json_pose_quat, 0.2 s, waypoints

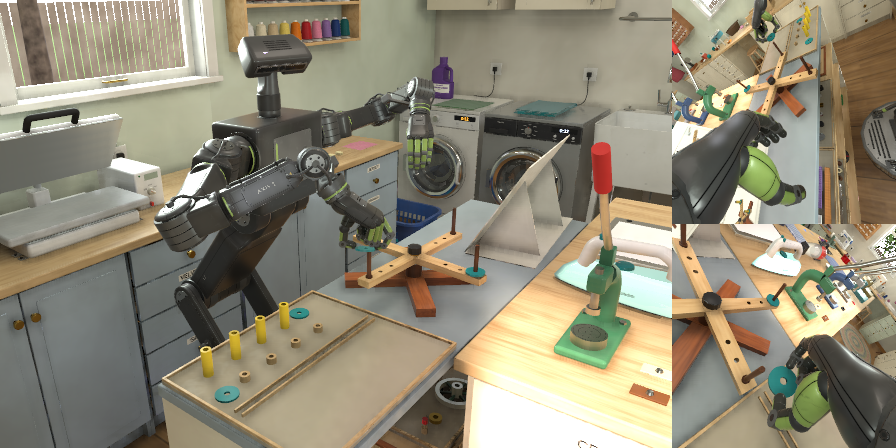R 484 -244 156, -1 0 -100, 91 42 -1, 23, tips 16 20 106, 17 73 108, 6 45 64, -10 42 58, -21 41 52. L 317 290 205, -1 0 -100, -46 89 0, 72, tips 15 -3 124, 21 -90 125, 4 -90 126, -12 -91 121, -28 -93 108. Base. Camera 1088 -1209 663, -54 76 -36, 82 57 -2
{"right": {"position": [0.484, -0.244, 0.156], "rotation": [0.002, -0.538, -0.843, 0.003], "gripper": 0.023, "thumb": [0.016, 0.020, 0.106], "index": [0.017, 0.073, 0.108], "middle": [0.006, 0.045, 0.064], "ring": [-0.010, 0.042, 0.058], "little": [-0.021, 0.041, 0.052]}, "left": {"position": [0.317, 0.290, 0.205], "rotation": [0.003, 0.238, -0.971, 0.000], "gripper": 0.072, "thumb": [0.015, -0.003, 0.124], "index": [0.021, -0.090, 0.125], "middle": [0.004, -0.090, 0.126], "ring": [-0.012, -0.091, 0.121], "little": [-0.028, -0.093, 0.108]}, "base": [0.000, 0.000, 0.000]}

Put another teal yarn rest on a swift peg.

{"right": {"position": [0.484, -0.240, 0.156], "rotation": [0.011, -0.538, -0.843, -0.008], "gripper": 0.008, "thumb": [0.017, 0.023, 0.105], "index": [0.017, 0.068, 0.106]}, "left": {"thumb": [0.015, -0.003, 0.125], "index": [0.021, -0.090, 0.126], "middle": [0.004, -0.090, 0.125]}}
